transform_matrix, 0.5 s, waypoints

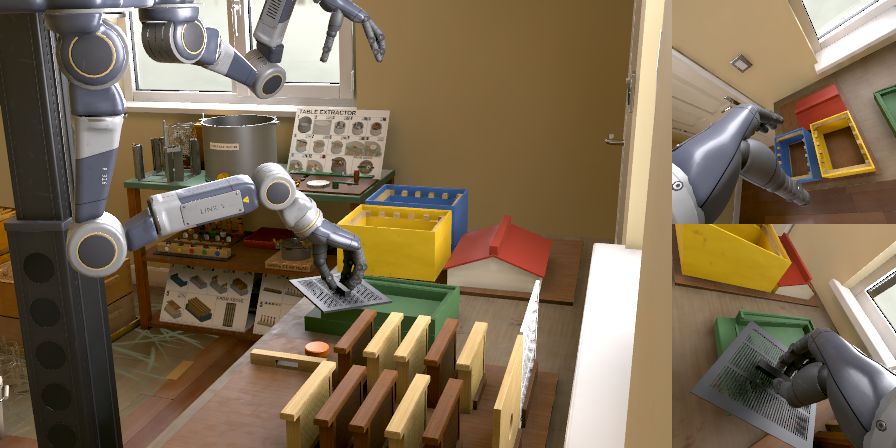R 426 -30 94, 5 3 -100, 85 52 5, 7, tips 15 35 123, 21 58 126, 3 58 125, -13 58 121, -27 54 109. L 431 331 472, 0 0 -100, -100 0 0, 96, tips 15 12 123, 21 -106 124, 4 -106 125, -13 -107 122, -28 -104 102. Base. Camera 558 -1379 605, -9 95 -28, 100 9 -2
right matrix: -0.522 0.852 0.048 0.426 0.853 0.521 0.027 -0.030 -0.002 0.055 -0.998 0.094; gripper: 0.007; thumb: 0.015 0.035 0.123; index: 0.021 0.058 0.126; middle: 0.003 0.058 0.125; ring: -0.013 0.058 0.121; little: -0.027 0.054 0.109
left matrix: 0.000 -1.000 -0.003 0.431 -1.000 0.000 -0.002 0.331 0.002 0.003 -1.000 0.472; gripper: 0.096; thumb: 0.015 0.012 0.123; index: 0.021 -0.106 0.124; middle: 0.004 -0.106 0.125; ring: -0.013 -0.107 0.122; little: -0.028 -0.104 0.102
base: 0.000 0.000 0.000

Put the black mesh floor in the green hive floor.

right matrix: -0.720 0.692 0.045 0.461 0.694 0.719 0.035 -0.013 -0.008 0.057 -0.998 0.094; gripper: 0.000; thumb: 0.014 0.047 0.119; index: 0.020 0.050 0.122; middle: 0.004 0.054 0.124; ring: -0.013 0.057 0.121; little: -0.028 0.055 0.109
left matrix: 0.000 -1.000 -0.003 0.431 -1.000 0.000 -0.003 0.331 0.003 0.003 -1.000 0.472
